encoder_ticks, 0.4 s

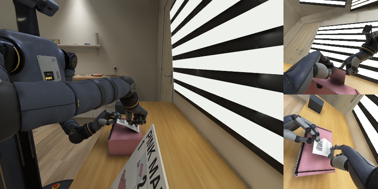R joints 70 43 -81 106 77 -58 -3, 494 -83 101, -4 -8 -100, 41 91 -9, 0, tips 33 78 95, 28 110 122, 5 41 64, -10 38 58, -22 37 54. L joints -12 1 -49 95 51 65 -24, 424 -12 120, 97 -26 0, -18 -65 -74, 0, tips 16 -43 124, 22 -50 125, 4 -51 124, -12 -50 121, -28 -49 109. Torso joints 656. Base. Camera 523 -605 376, 1 98 -22, 100 -1 2
2844,2534,1130,3258,2919,1389,2009,0,33,78,95,28,110,122,5,41,64,-10,38,58,-22,37,54,1917,2055,1496,3132,2631,2788,1770,0,16,-43,124,22,-50,125,4,-51,124,-12,-50,121,-28,-49,109,656,0,0,2048

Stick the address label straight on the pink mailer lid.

2835,2532,1127,3254,2911,1397,2006,0,33,78,95,28,110,122,5,40,65,-10,37,58,-21,37,54,1917,2055,1496,3132,2631,2788,1770,0,18,-51,121,21,-43,122,4,-48,122,-12,-50,121,-28,-50,109,656,0,0,2048
